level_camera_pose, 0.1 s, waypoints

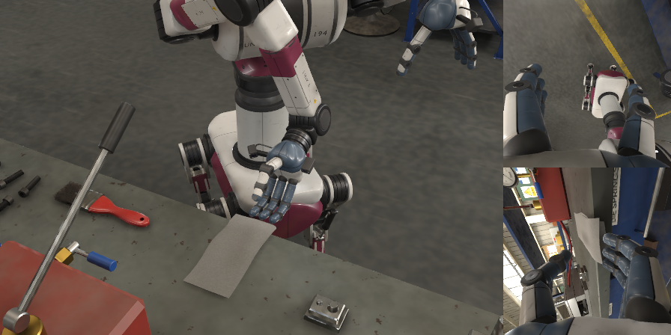R 3 699 778, -47 30 -83, 17 95 25, 49, tips 0 -34 145, 23 32 147, 0 32 147, -23 32 147. L 371 525 1015, 0 100 0, -96 0 -29, 126, tips 0 76 145, 23 -74 147, 0 -74 147, -23 -74 147. Camera 727, -2 62 79, 100 2 0
R501675444453530417517595525049t500500500i500500500m500500500r500500500 L593631504500600500404500471126t500500500i500500500m500500500r500500500

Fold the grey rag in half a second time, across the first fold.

R500685444454529416516596524049t500499500m500501500
